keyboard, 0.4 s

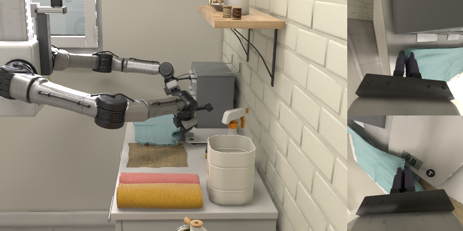R 55 606 1849, 4 77 63, 52 53 -67, 4. L 38 621 2312, 39 82 -42, -15 -39 -91, 8. Base. Camera 1481, 0 29 96, 100 -1 0

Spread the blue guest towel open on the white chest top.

R> w1 q2 z2 L> x1
